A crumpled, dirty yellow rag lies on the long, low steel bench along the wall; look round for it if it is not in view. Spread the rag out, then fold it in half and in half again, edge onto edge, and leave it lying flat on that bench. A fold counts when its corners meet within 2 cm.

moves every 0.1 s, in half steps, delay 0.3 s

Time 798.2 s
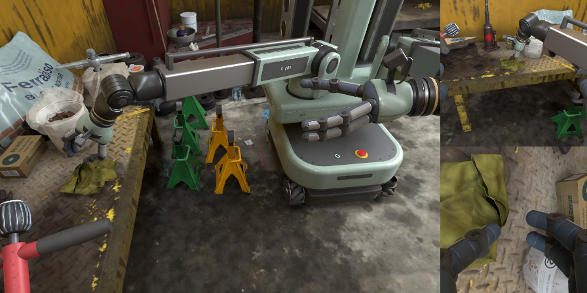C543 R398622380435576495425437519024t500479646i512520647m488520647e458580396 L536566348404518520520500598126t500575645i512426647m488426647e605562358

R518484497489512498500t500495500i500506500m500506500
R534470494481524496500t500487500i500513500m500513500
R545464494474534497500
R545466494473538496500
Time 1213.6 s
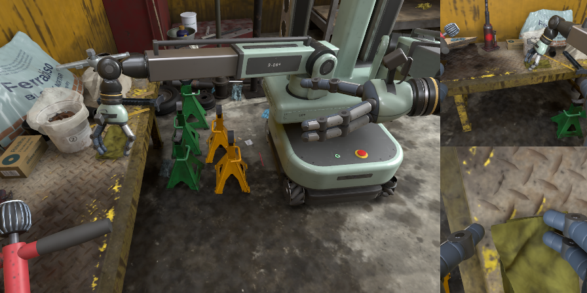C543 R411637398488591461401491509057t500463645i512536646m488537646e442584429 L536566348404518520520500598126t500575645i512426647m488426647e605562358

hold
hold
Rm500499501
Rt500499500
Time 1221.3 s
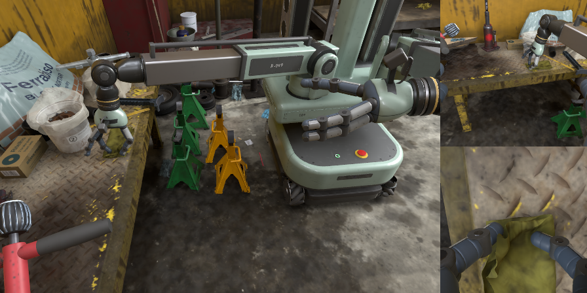C543 R412638399489597479401487492055t500481646i512582643m488525646e442582420 L536566348404518520520500598126t500575645i512426647m488426647e605562358

Rt500496502
Rt500497504
Rt500500505
Rt500501504
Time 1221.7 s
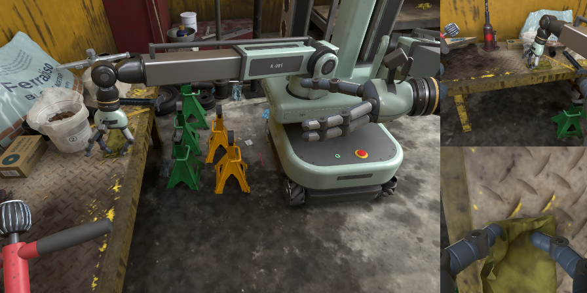C543 R411639399489597479401487492056t500480643i512582643m488524646e441583420 L536566348404518520520500598126t500575645i512426647m488426647e605562358

Rt500500504
hold
Rt500496501
Rt500493499
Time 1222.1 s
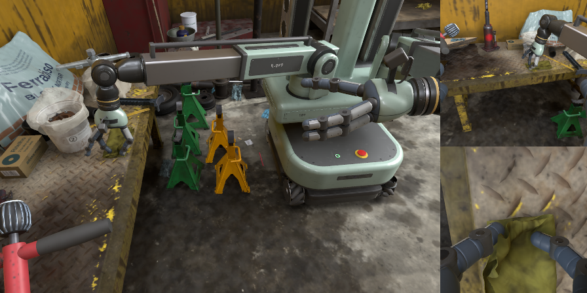C543 R412638399489597479401487492053t500483646i512582643m488524646e442582420 L536566348404518520520500598126t500575645i512426647m488426647e605562358

Rt500491497
Rt500491496
Rt500490497
Rt500492500
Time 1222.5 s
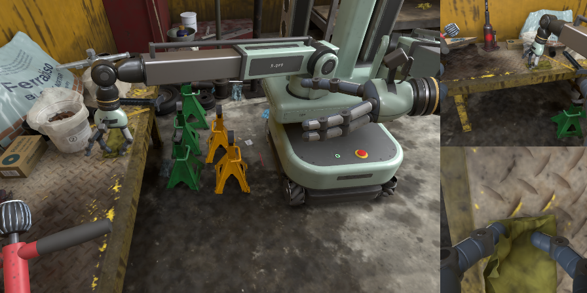C543 R412638399489597479401487492053t500483646i512582643m488524646e442582420 L536566348404518520520500598126t500575645i512426647m488426647e605562358

Rt500500503
R502504501499500497500t500503504
R500504500498500492500t500505505
R497506501497500489500t500507504
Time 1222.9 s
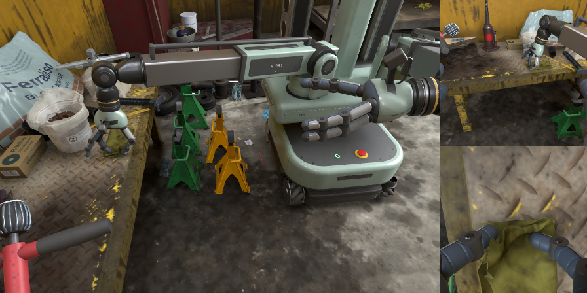C543 R411639399488597479401487492059t500477642i512582643m488523646e442583420 L536566348404518520520500598126t500575645i512426647m488426647e605562358

R497508501t500508503
Rt500505503
Rt500499502
Rt500491501
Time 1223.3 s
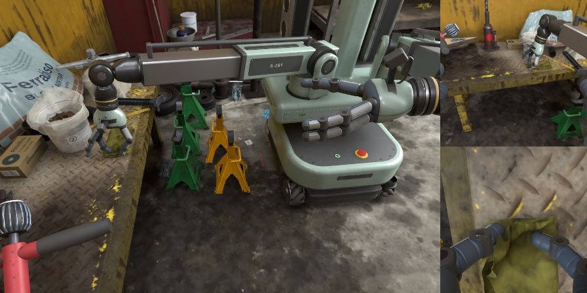C543 R412639399493597478401491492052t500484646i512582643m488524646e440583421 L536566348404518520520500598126t500575645i512426647m488426647e605562358

Rt500490498
Rt500491497m500510500
R502508501t500491497
Rt500492499
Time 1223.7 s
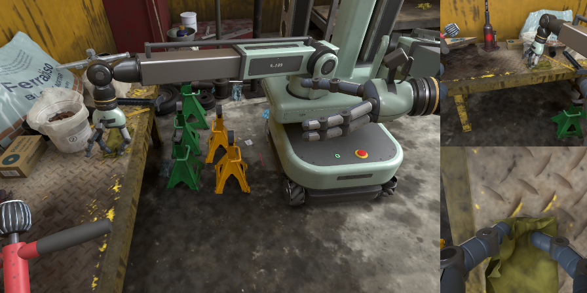C543 R411639399494597478401492492049t500488646i512582643m488524646e439582421 L536566348404518520520500598126t500575645i512426647m488426647e605562358

Rt500498502
Rt500501503
Rt500503503
Rt500504503
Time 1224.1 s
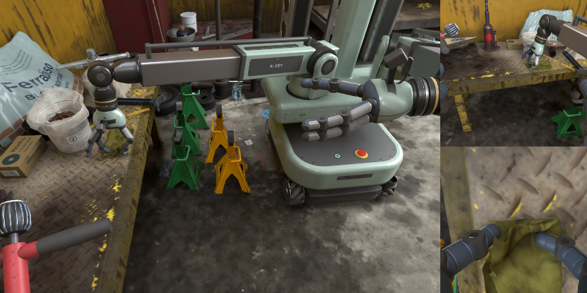C543 R411639399493597478401491492060t500478643i512582643m488529645e439583421 L536566348404518520520500598126t500575645i512426647m488426647e605562358

Rt500505503
hold
Rt500501502
Rt500496500
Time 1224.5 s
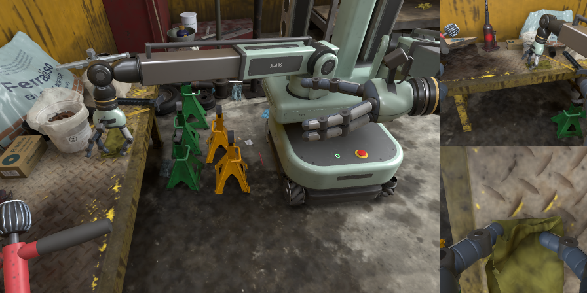C543 R412639399494597478401492492058t500483646i512582643m488533646e439583421 L536566348404518520520500598126t500575645i512426647m488426647e605562358

Rt500492499
Rt500491497
Rt500491497
Rt500489498
Rt500492501
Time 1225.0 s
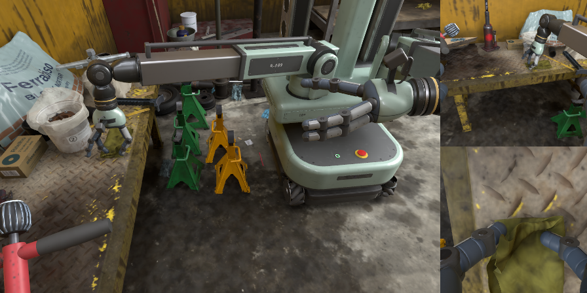C543 R412639399494597478401492492057t500484646i512582643m488534646e438583421 L536566348404518520520500598126t500575645i512426647m488426647e605562358

Rt500499503
Rt500507504
R502504501
R503502499
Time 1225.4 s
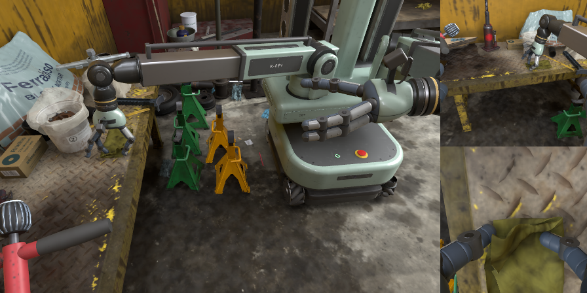C543 R411639399493597478401491492066t500474643i512582643m488533646e439583421 L536566348404518520520500598126t500575645i512426647m488426647e605562358

R503496499
R505490499
R510480499
R512470500
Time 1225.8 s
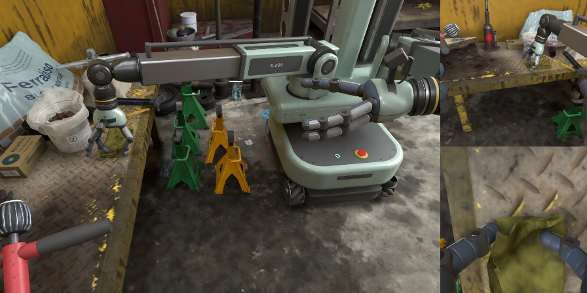C543 R412638399494597478401492492062t500479647i512582643m488535646e439582421 L536566348404518520520500598126t500575645i512426647m488426647e605562358

R511462504
R510458511
R506462513
R504474509
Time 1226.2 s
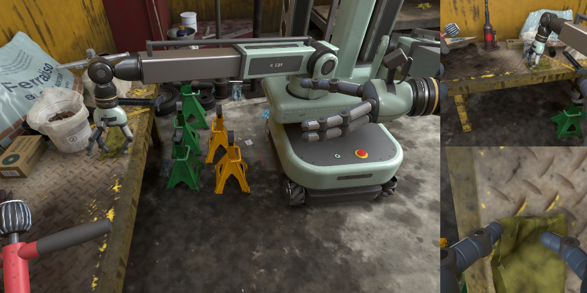C543 R413636399494597478401492492060t500481647i512582643m488535646e440580421 L536566348404518520520500598126t500575645i512426647m488426647e605562358

hold
R502494501
hold
hold
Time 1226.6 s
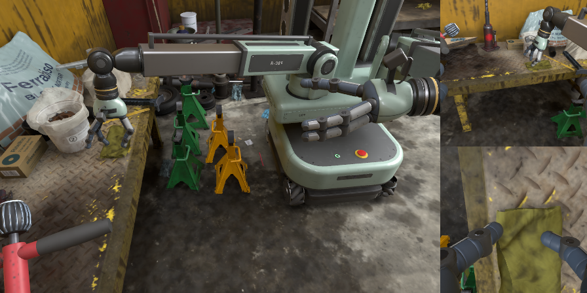C543 R414631400493597478401492492060t500481647i512582643m488535646e441575422 L536566348404518520520500598126t500575645i512426647m488426647e605562358

R501496503499512502500t500476499i500466504m500509500
R502496504496522502500t500466500i500476504m500521501
R501496505495530504500t500464498i500486501m500522500
R501496505495532504500i500499499
R501496505495534504500i500500499
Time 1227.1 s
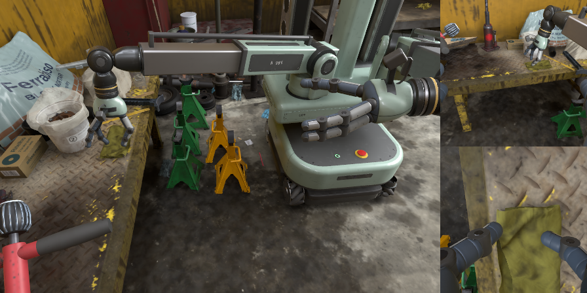C543 R414630401493597478401492494062t500477647i512576645m488536646e442575423 L536566348404518520520500598126t500575645i512426647m488426647e605562358

R501496505495534504500
R504496505495534504500
R504496505495534504500
R504496505495532504500
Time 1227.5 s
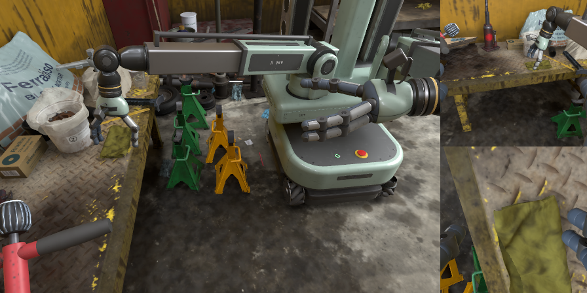C543 R414630401487597477401490512098t500442645i512559647m488557647e445575424 L536566348404518520520500598126t500575645i512426647m488426647e605562358

R501496505495532504500
R501498505495532504500
R501498505495534504500
R501498505495534504500
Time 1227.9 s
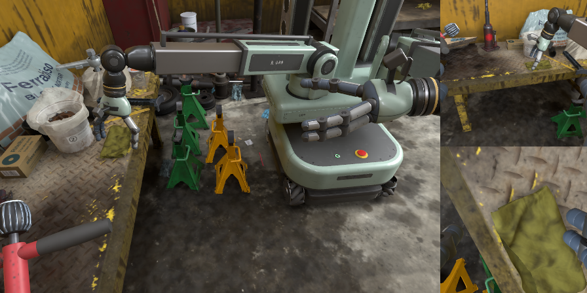C543 R414630402481596478406488531099t500441645i512558646m488557646e449576425 L536566348404518520520500598126t500575645i512426647m488426647e605562358

R501498505495534504500
R502498504495534504500
R502498504495534504500
R502498504494532506500
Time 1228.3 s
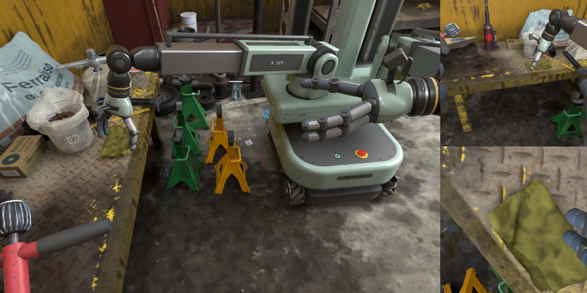C543 R414630403474594480414487549099t500441645i512558646m488558646e453577425 L536566348404518520520500598126t500575645i512426647m488426647e605562358

R502498504495532504500
R501498505495532504500
R501500505495534504500
R501500505495534504500
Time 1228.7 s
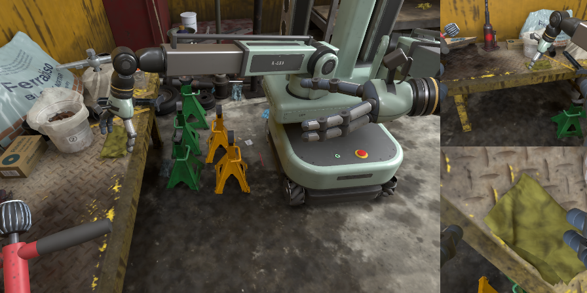C543 R414630404468593482426487566099t500441645i512558646m488558646e456577424 L536566348404518520520500598126t500575645i512426647m488426647e605562358

R502500504495534504500
R502500504495532504500
R502500504495532504500
R501500505495534504500
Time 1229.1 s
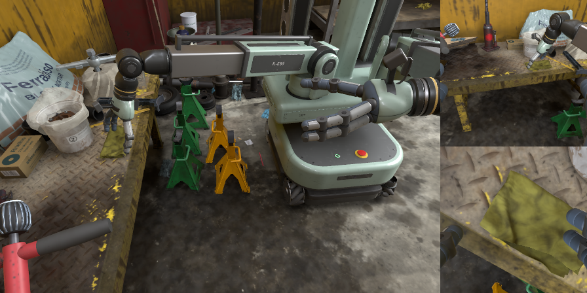C543 R414630405463592486440488579099t500441645i512558646m488558646e459578423 L536566348404518520520500598126t500575645i512426647m488426647e605562358

R501500505495534504500
R500500504495534504500
R500500504495532504500
R501502503495532504500
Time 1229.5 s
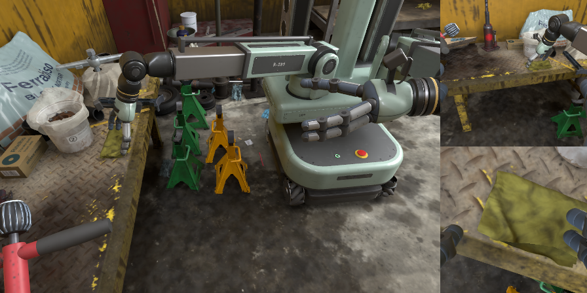C543 R414631406459591491456489589099t500441645i512558646m488558646e462580422 L536566348404518520520500598126t500575645i512426647m488426647e605562358

R502502504495534504500
R502502504495534504500
R502500504495532504500
R501500503498522503500
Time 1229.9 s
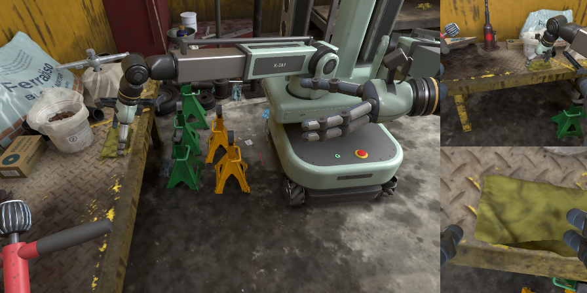C543 R414631407456590497475491596099t500441645i512558646m488558646e463581420 L536566348404518520520500598126t500575645i512426647m488426647e605562358

hold
hold
hold
hold
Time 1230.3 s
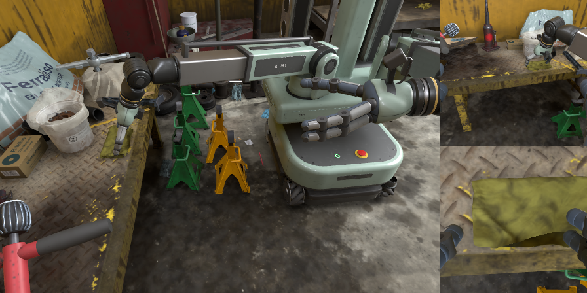C543 R414632408454589502493493600099t500441645i512558646m488558646e464582417 L536566348404518520520500598126t500575645i512426647m488426647e605562358

R502506501497500501500
R502516501495502501500
R503524502492502502500
R502526501491502499500
R502520501493500500500
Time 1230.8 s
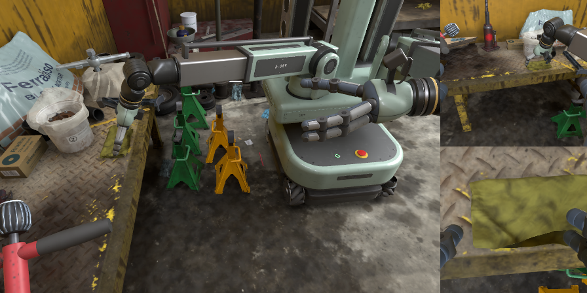C543 R414632408454589503494493600099t500441645i512558646m488558646e464582417 L536566348404518520520500598126t500575645i512426647m488426647e605562358

R502514501493500500500
R502510501
R502508501496500500500
hold
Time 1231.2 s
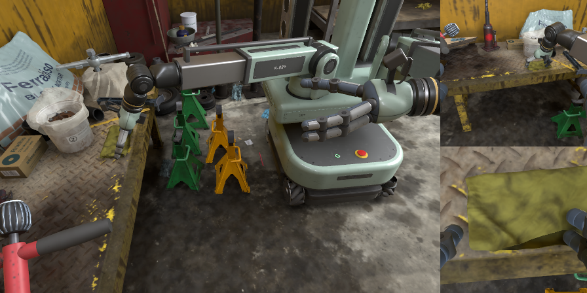C543 R414637408454589500495498600099t500441645i512558646m488558646e465586419 L536566348404518520520500598126t500575645i512426647m488426647e605562358

R500504500
hold
hold
Rm500501501
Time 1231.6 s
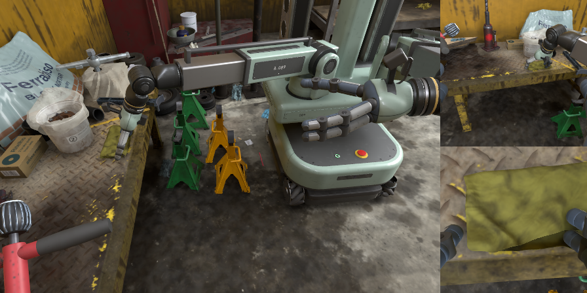C543 R414638408453588498495500600099t500441645i512558646m488558646e465587420 L536566348404518520520500598126t500575645i512426647m488426647e605562358

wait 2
R502504501500502500500
R500506500
hold
R500506500500500500500
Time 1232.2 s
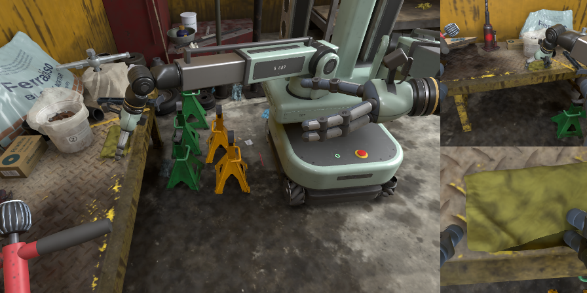C543 R414638408453588498495500600100t500441645i512558646m488558646e465587420 L536566348404518520520500598126t500575645i512426647m488426647e605562358

hold
hold
hold
Rm500485500
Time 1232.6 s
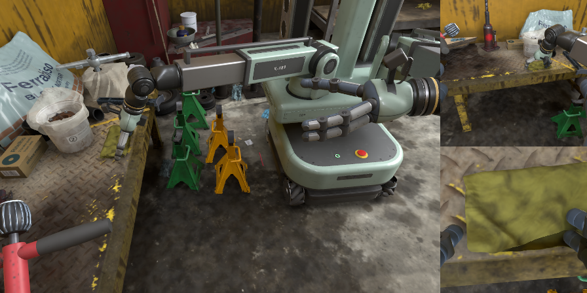C543 R414638408453588499496499600100t500441645i512558646m488558647e465587419 L536566348404518520520500598126t500575645i512426647m488426647e605562358

hold
R502504501m500485501
hold
hold
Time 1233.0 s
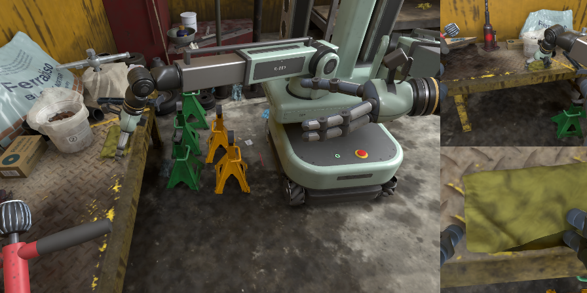C543 R414638408453588500496498600099t500441645i512558646m488556646e465587419 L536566348404518520520500598126t500575645i512426647m488426647e605562358

hold
hold
hold
hold
Rm500481499
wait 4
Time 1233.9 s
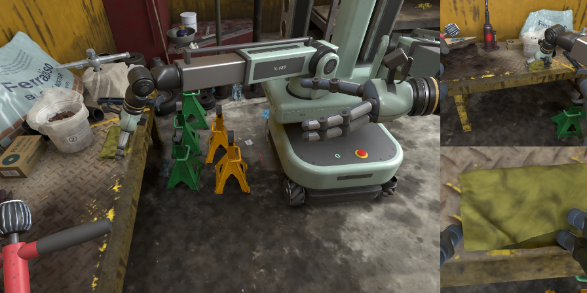C543 R414638408453588500496498600095t500441645i512558646m488549647e465587419 L536566348404518520520500598126t500575645i512426647m488426647e605562358

hold
hold
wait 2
R499504497497504501500
R498504496496510500500
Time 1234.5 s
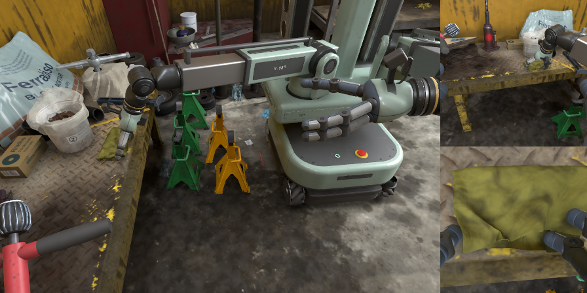C543 R414638408453588500496498600089t500441645i512558646m488537645e465587419 L536566348404518520520500598126t500575645i512426647m488426647e605562358

R497504498496512500500
R497504498496512500500
R497504498497508501500
R499504497m500495501
hold
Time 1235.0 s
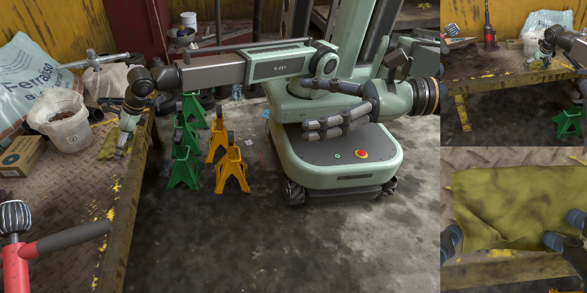C543 R414638408453588501500499600089t500441645i512558646m488537645e465587418 L536566348404518520520500598126t500575645i512426647m488426647e605562358

R501504498498502499500
hold
hold
hold
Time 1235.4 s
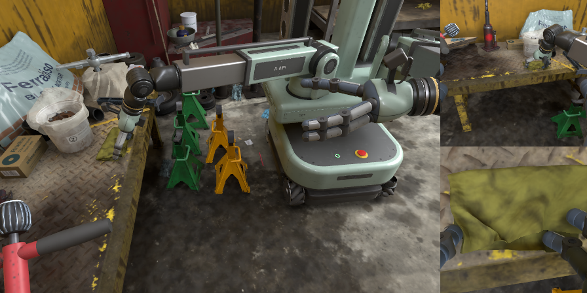C543 R413638408453588503503499600089t500441645i512558646m488536646e464587418 L536566348404518520520500598126t500575645i512426647m488426647e605562358

Rm500487499
hold
hold
Rm500492500
Rm500493500
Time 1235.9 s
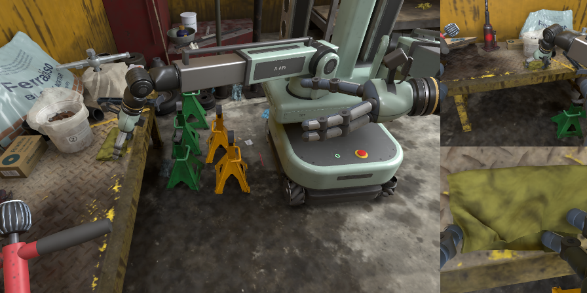C543 R413638408453588503504499600087t500441645i512558646m488532646e464587418 L536566348404518520520500598126t500575645i512426647m488426647e605562358

Rm500492499
hold
hold
hold
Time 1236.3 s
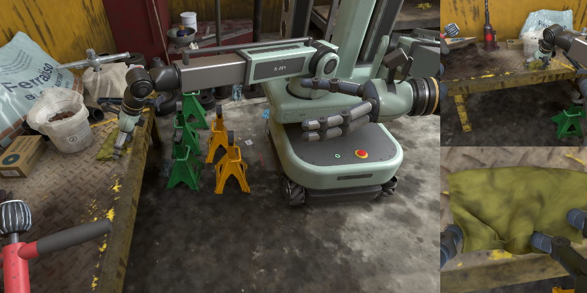C543 R413638408453588503504499600083t500441645i512558646m488524645e464587418 L536566348404518520520500598126t500575645i512426647m488426647e605562358

hold
R500502500
R500502504497500501500
R500502507
R501502510m500499501
R500502512497500501500
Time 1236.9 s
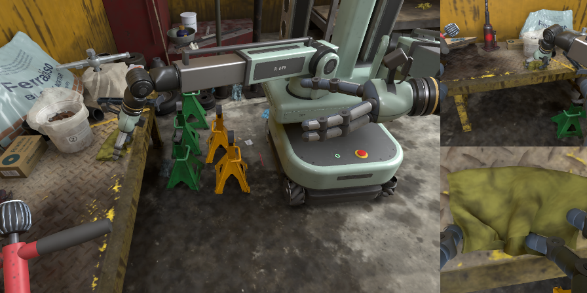C543 R413639408453588502504500600080t500441645i512558646m488519644e464587418 L536566348404518520520500598126t500575645i512426647m488426647e605562358

R500502512
R500500512497500501500
R498500511
hold
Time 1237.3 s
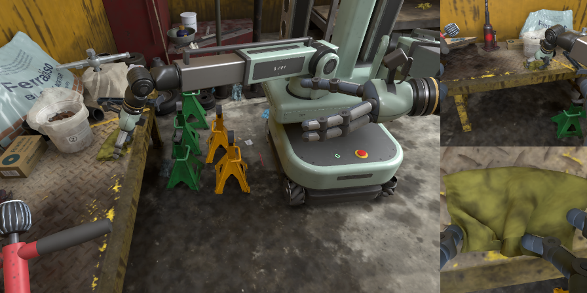C543 R413639410453588501504501600078t500441645i512558646m488514643e465588420 L536566348404518520520500598126t500575645i512426647m488426647e605562358

hold
hold
hold
R502502501504500500500
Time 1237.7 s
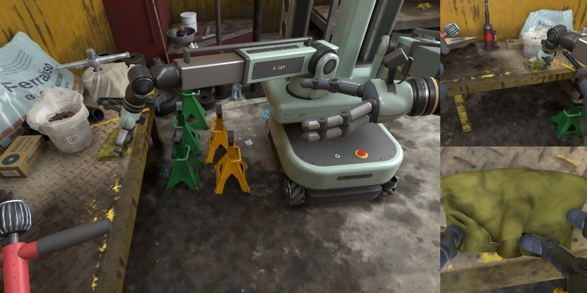C543 R413639411453588500504502600078t500441645i512558646m488514643e465588421 L536566348404518520520500598126t500575645i512426647m488426647e605562358

R502504501507500500500
R501504498511500497500
R501504498511500497500
R501504498508500498500
hold
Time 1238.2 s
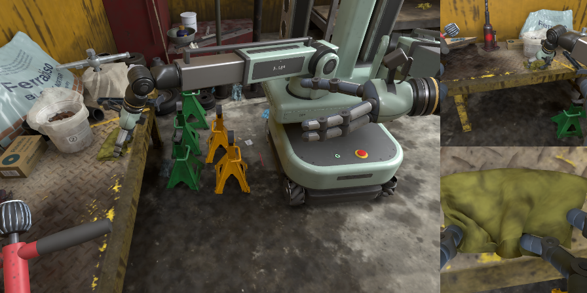C543 R413639411453588502504500600078t500441645i512558646m488513643e464588421 L536566348404518520520500598126t500575645i512426647m488426647e605562358

hold
hold
Rm500509498
Rm500508498
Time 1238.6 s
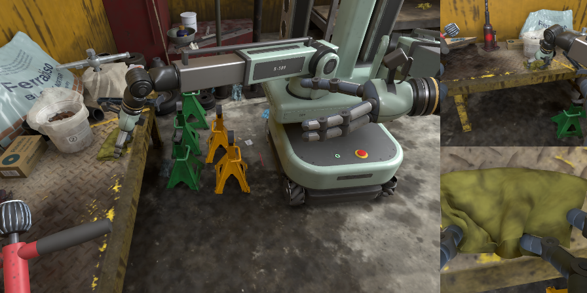C543 R413639411454588506504496600078t500441645i512558646m488513643e464588419 L536566348404518520520500598126t500575645i512426647m488426647e605562358

hold
Rm500511499
Rm500513501
Rm500510501
hold
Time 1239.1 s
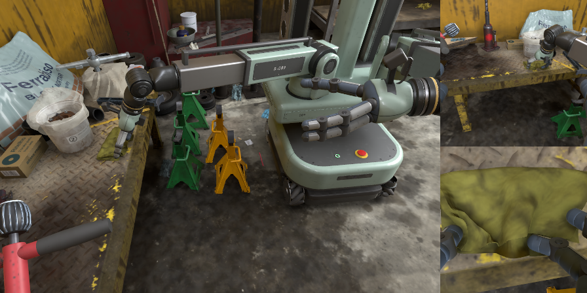C543 R413639411454588505504496600081t500441645i512558646m488521641e464588419 L536566348404518520520500598126t500575645i512426647m488426647e605562358

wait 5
R502504501500500500500
R502506501495500501500
hold
Rm500501501
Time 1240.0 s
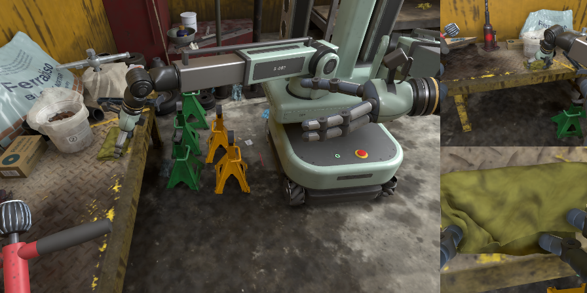C543 R413639411454588505504496600087t500441645i512558646m488532642e464588419 L536566348404518520520500598126t500575645i512426647m488426647e605562358

Rm500503502
Rm500503503
hold
Rm500503503
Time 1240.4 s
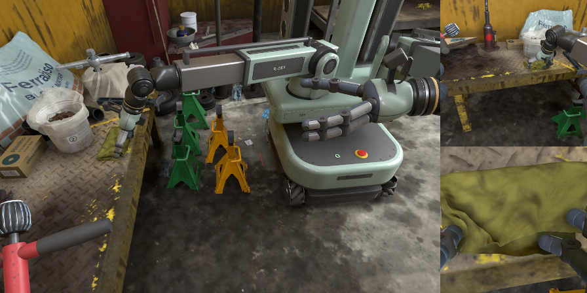C543 R413639411453588503504499600087t500441645i512558646m488531641e464588420 L536566348404518520520500598126t500575645i512426647m488426647e605562358

Rm500516501
Rm500517501
R500506500m500517501
Rm500518500
Rm500518499
Rm500518499
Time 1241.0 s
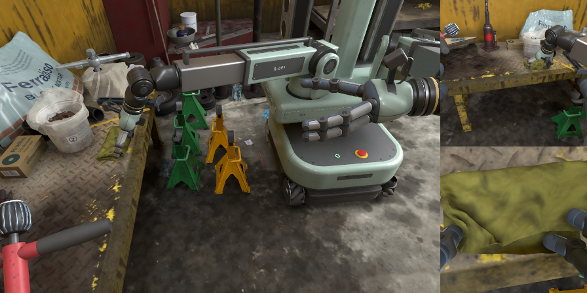C543 R413639411453588504504498600090t500441645i512558646m488538641e464588420 L536566348404518520520500598126t500575645i512426647m488426647e605562358

hold
Rm500503500
Rm500494501
Rm500493501
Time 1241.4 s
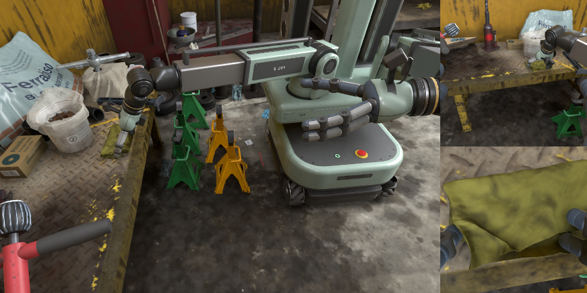C543 R413639411453588503504499600098t500441645i512558646m488554641e464588420 L536566348404518520520500598126t500575645i512426647m488426647e605562358

Rt500501501
Rt500502501
Rm500496501
hold
hold
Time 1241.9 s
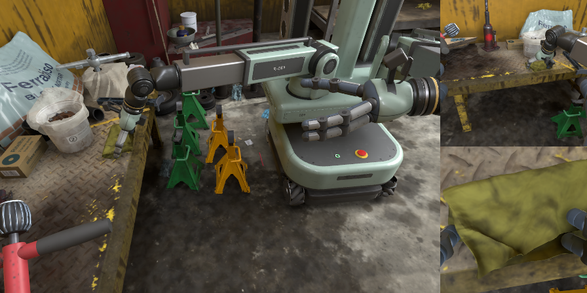C543 R413639411453588503504499600098t500440645i512558646m488553641e464588420 L536566348404518520520500598126t500575645i512426647m488426647e605562358

R501502498499500502500
R501502498495500504500
R501500498494500506500
R500500500493500508500
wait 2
R501502498
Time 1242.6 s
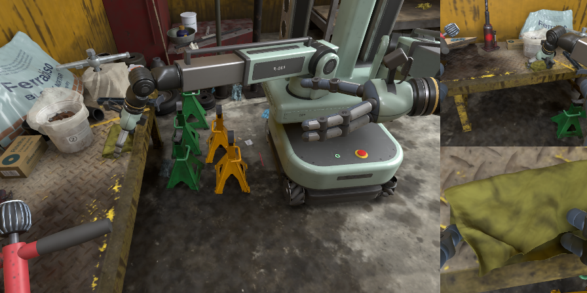C543 R413639411452587502504500600097t500442646i512558646m488553641e465588421 L536566348404518520520500598126t500575645i512426647m488426647e605562358

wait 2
Rt500496501
hold
Rt500496501
Rt500494500
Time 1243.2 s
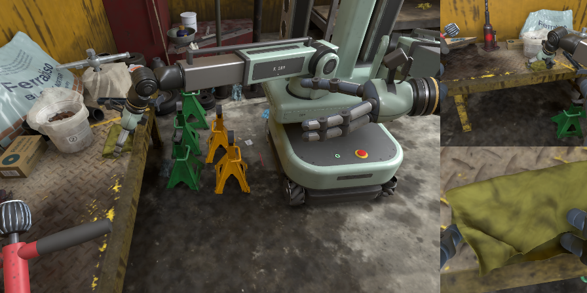C543 R413639412450586501504501600098t500440646i512558646m488553641e466589422 L536566348404518520520500598126t500575645i512426647m488426647e605562358

Rt500494499
Rt500493499
Rt500494499
hold
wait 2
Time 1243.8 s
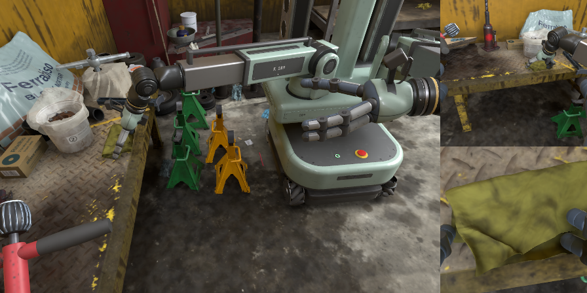C543 R413639412450586501504501600106t500432646i512558646m488553641e467589422 L536566348404518520520500598126t500575645i512426647m488426647e605562358

Rt500501500
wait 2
R500498500489500498500t500501500
R502496501482500499500
R501492503475500499500
R501492503474500501500
